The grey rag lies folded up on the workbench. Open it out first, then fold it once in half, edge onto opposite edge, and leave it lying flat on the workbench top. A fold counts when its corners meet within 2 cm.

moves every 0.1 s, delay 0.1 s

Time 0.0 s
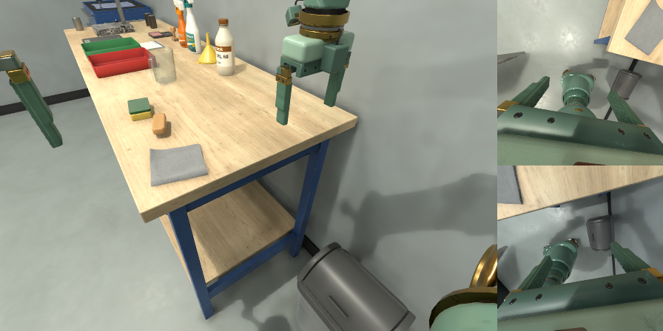C541 R525554351500600500582500557110e589502317 L432539298500600501583500556110e399497234

hold
R501499500 L500500499
R502498501500501501500
R505496504501502502500
R510493507502503504500
R514491510502504505500e514505493 L501499500
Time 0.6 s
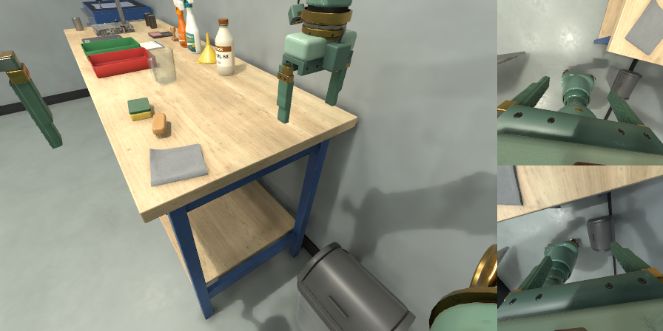C541 R526553352499600501583501556110e590502316 L432539298500600501583500556110e399497234

R517490512502505507500e516506491
R520489514502505508500e519510490
R523489516502506510500e521515490
R526490516502506511500e522518490
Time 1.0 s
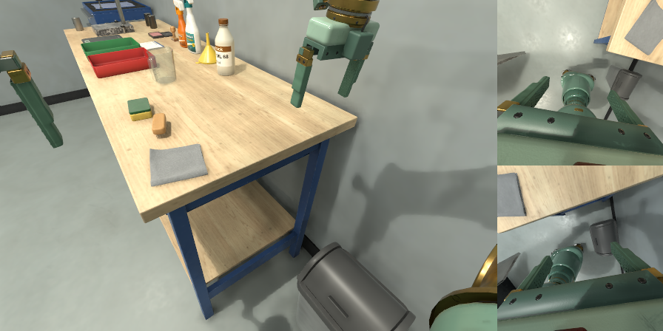C541 R533549357488599504586508550110e597506313 L432539298500600501583500556110e400497234

R527492516502506512500e522522490
R527494517502506513500e521527492
R525497517502505515500e519531493
R521501517502503516500e515536497
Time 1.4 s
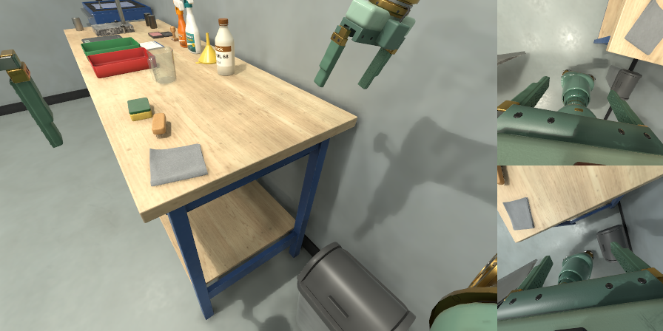C541 R546545366468594509587526542110e609519308 L432539298500600501583500556110e399497234

R516505517501502516500e510537500
R509508517501501517500e505540504
R501509517501499517500
R490509517502496517500e491539514
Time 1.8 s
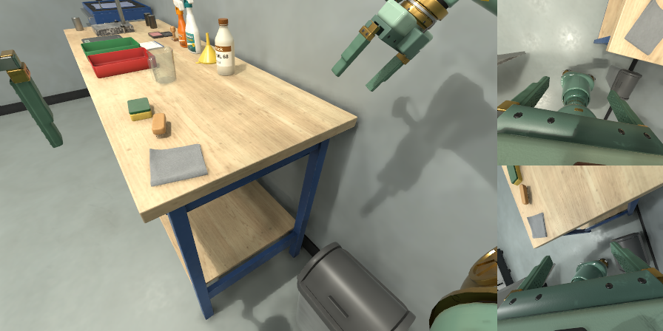C541 R552547373448584512580544540110e612532309 L432539298500600501583500556110e399497234

R480509517502494516500e484535519
R469506517503491515500e477533522
R459503517504489513500e469526527
R449503515505487510500e462520529 L500499499
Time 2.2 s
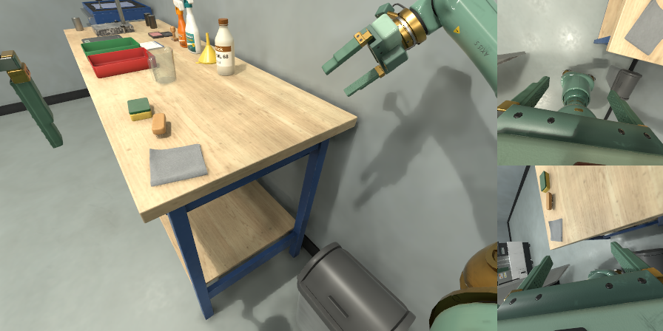C541 R544551380428569508563561548110e605548316 L432539298500600501583500556110e399497234

R438504512506484507500e455513530
R428507509508481503500e448505531
R420509504512479498500e442499529
R416510498515477493500e438490525
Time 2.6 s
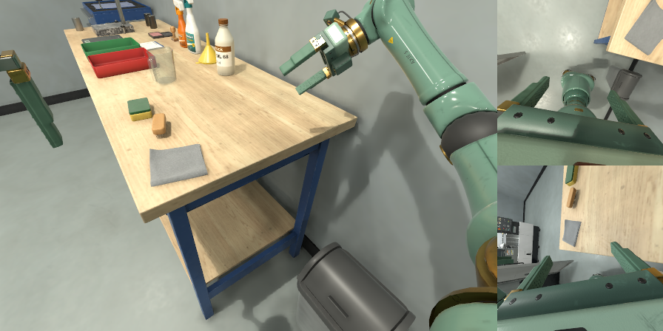C541 R518553386421561494542562566110e585554330 L432539298500600501583500556110e399497234

R417508493518476490500e436481521
R423504489521476487500e438474514
R433499488523478485500e442469507
R443493488524479485500e446466501
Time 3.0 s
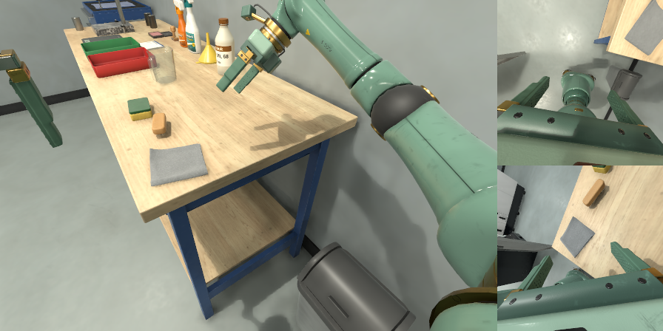C541 R483557383435574484521537590110e558546339 L432539298500600500583500556110e400497234

R453488489524481485500e452465496
R462484492524483485500e458465492
R470481495523486485500e462466489
R477479496521488486500e467471487
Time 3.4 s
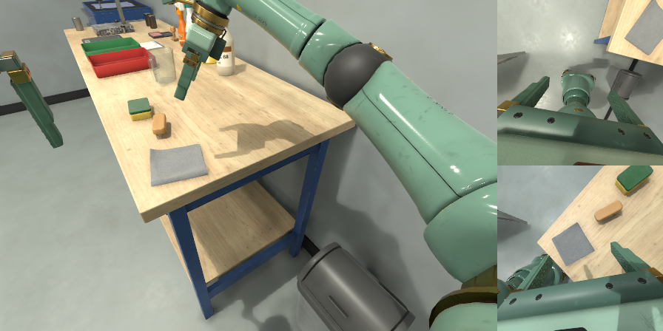C541 R462552379457590497496501600110e536531337 L432539298500600500583500556110e400497234

R483478497519490488500e474474487
R487479498517492490500e480478488
R491481499514495491500e484482488
R494485499510496493500e488486490
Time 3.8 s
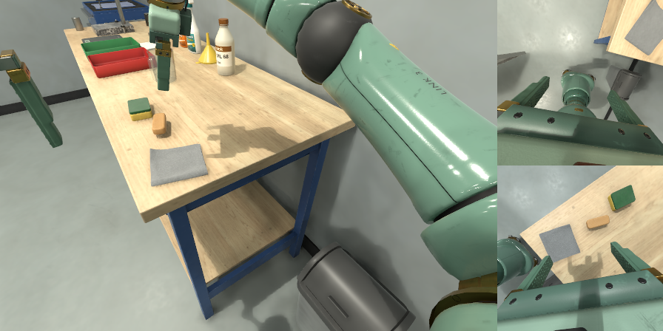C541 R453543378473595518479476595110e524519332 L432539298500600501583500556110e400497234

R496490500507497496500
R498495500
hold
R501499499
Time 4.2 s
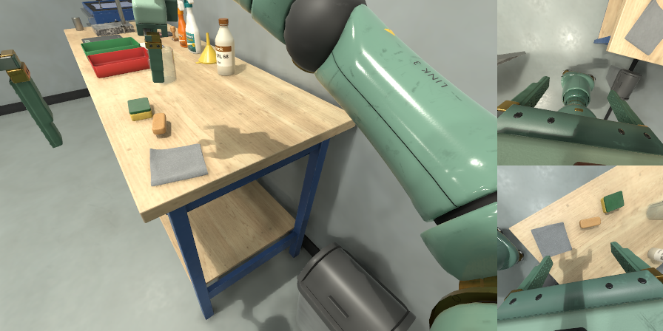C541 R451539378478594527473467590110e520515329 L432539298500600501583500556110e400497234

hold
hold
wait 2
R501499499
hold
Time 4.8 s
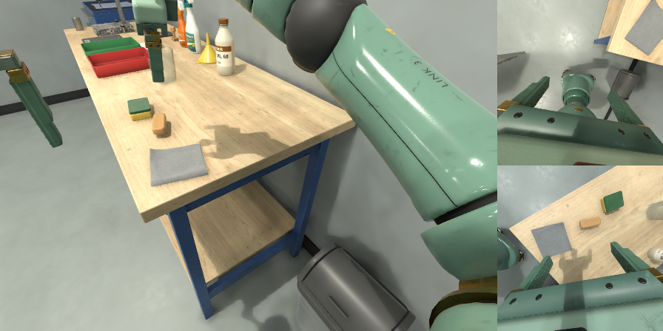C541 R451539378478594527473467591110e521515329 L432539298500600501583500556110e400497234

hold
hold
R500503500500500499500 L500503500
R499510500e498515505 L500510500e496511503
R499518500e499526510 L499517501e494520505
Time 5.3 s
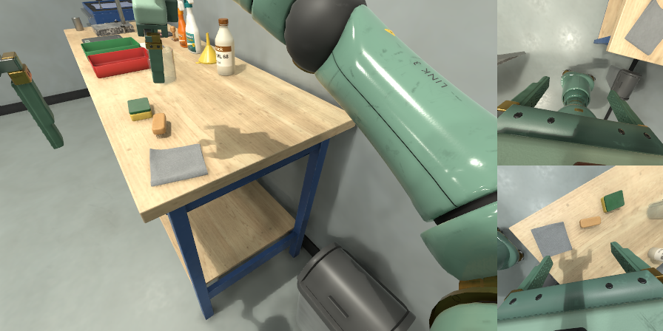C541 R451539378479594527473467591110e520515329 L432539298500600501583500556110e399497234

R499524502e501532513 L498523502e492527507
R499527502e502532513 L500526501e489533509
R500529500e503533514 L500528500e489531508
R501525499e503528512 L498527501499500499500e493524505
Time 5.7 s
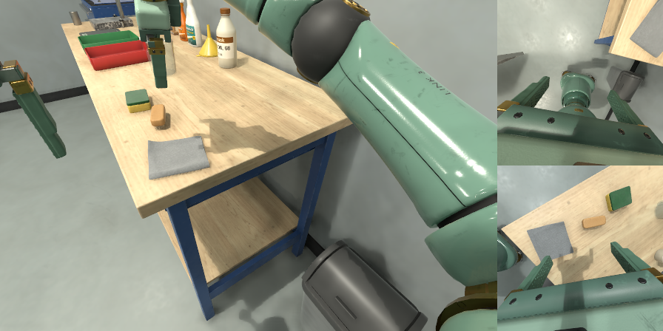C541 R454541374479594527473468591110e524518330 L435541295500600500583500556110e398499233

R501521499499500500500e502524510 L497526504498500498500e494522506
R500518499e502521509 L496526505498500498500e494523508
R500518499e502521510 L496528506498500499500e493526510
R500519500e502522510 L496530506498500499500e493528511
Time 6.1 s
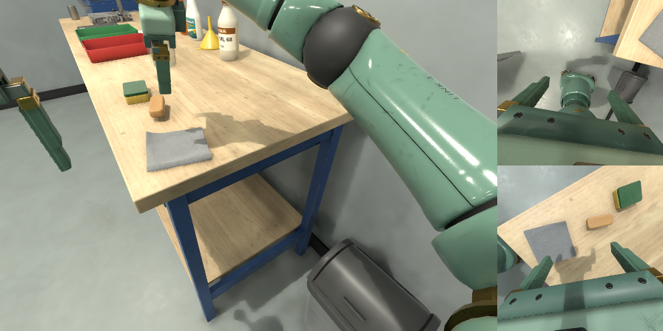C541 R456541370479594527473468591110e528520331 L435543293502600498583499556110e398500232

R501520500e503522510 L496532507497500498500e493529512
R501518499e503519509 L496528506497500498500e493526511
R501514499e502516508 L496524505498500499500e494523509
R501515498e502516508 L496526505498500499500e494524509
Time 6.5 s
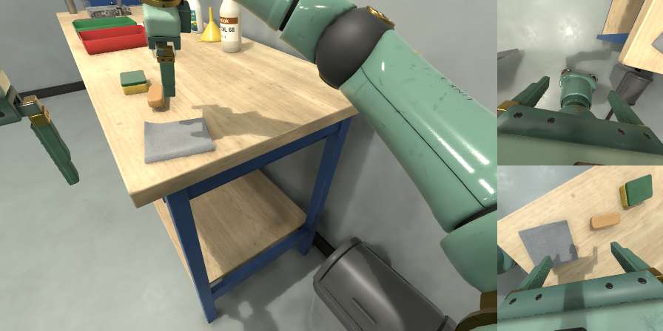C541 R459541367479594527473468591110e532521331 L436548292505600494583499556110e397503233

R500516499e503515508 L496527506498500498500e494525509
R501515499501500500500e503514509 L496526506498500498500e494526509
R501510498e503513508 L497521504498500499500e494522509
R502503498e503506504 L499511502e497513505
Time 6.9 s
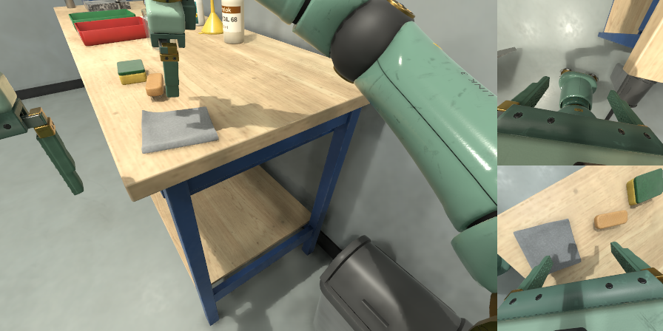C541 R462538362479594528473467590110e536518330 L437550290507599491583499556110e398505232

R502498498e503499500
L501499498500500500500
hold
L499502501
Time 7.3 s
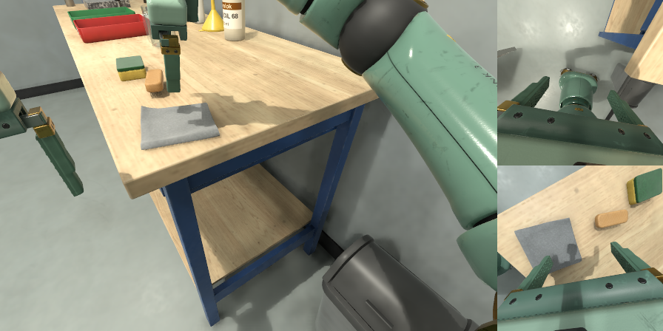C541 R463536360479594528473467590110e537517331 L438549289507599490583500556110e397506233

hold
R501504499498499499481 L501499499
R501513500494499496500
R500524502491498492462
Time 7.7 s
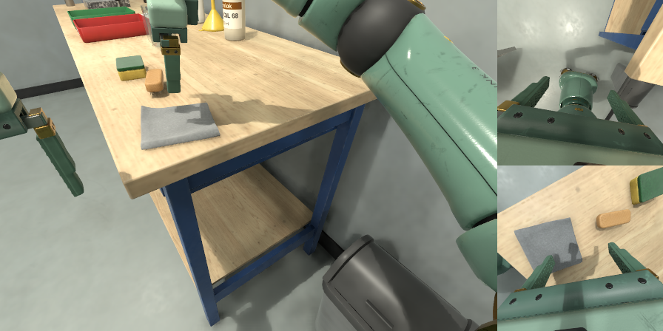C541 R463538360480595525472470591091e537517331 L438550290507599490583500556110e397506233

R500530502488498489500
R500529501488498489484
R501524501490498491500
R501519500494498494500
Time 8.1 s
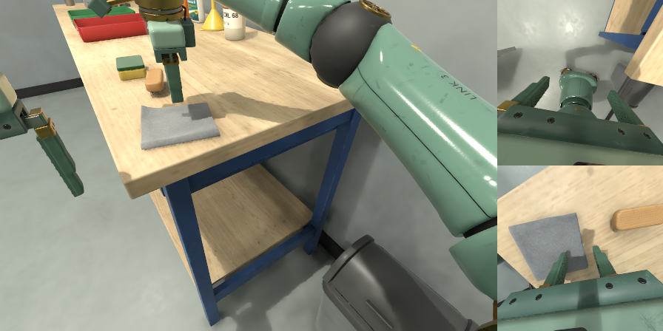C541 R463550361494599508466490593047e529520329 L438550289507599490583500556110e398506233

R501514500
R500511500
R500510500500500500500
R500508499
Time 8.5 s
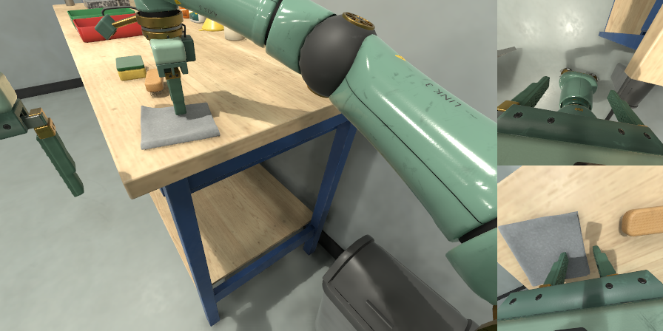C541 R463556362498600505464495593047e526523329 L438550289507599490583500556110e397506233

hold
hold
hold
R501504498500500500489
R502504495500500500481
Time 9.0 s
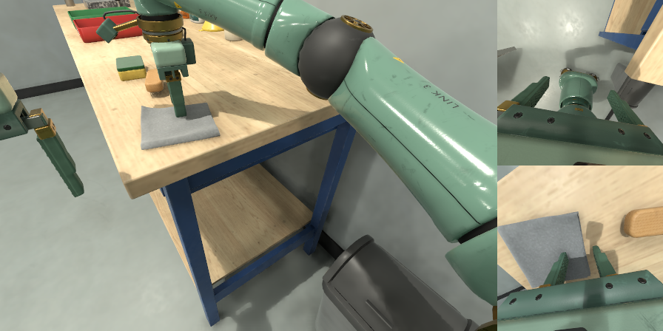C541 R463557362498600504464496593047e526524329 L438550290507599490583500556110e397506233

R503503495501501500500
R502503496502500501493
R502503496504500501500
R502503496505500502500
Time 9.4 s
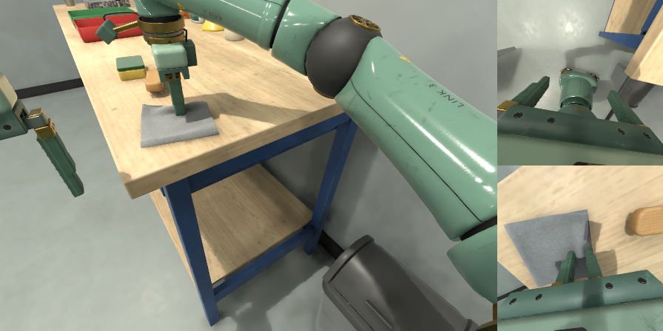C541 R464557360497600505464494593020e528524330 L438550290507599490583500556110e397506233

hold
hold
hold
R501501497506500502490
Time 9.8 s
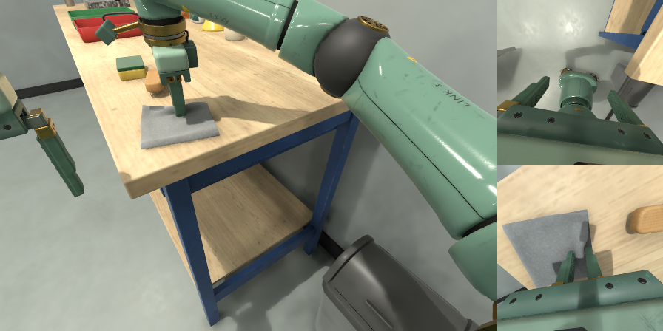C541 R464557359496600509465490593020e531524331 L438550290507599490583500556110e397506233

R502498495510500504490
R502497494503500501490
R502496495494500498495
R501496496493500497495
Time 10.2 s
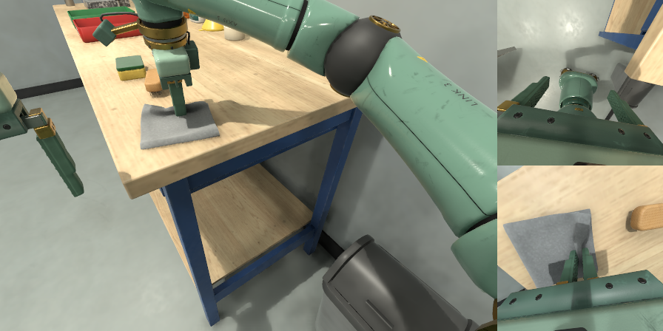C541 R465556357494599514465485592010e535524332 L438550289507599490583500556110e397506233

R501497497
hold
R501498498
R503491495500500500490
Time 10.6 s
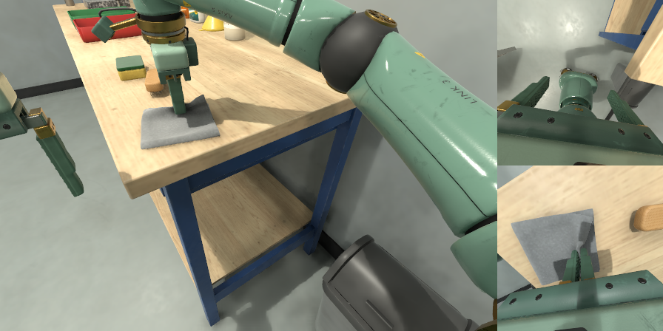C541 R465555356496599510465490593004e533522331 L438550289507599490583500556110e398506233

R504483491
R504480490
R504483491
R502490495
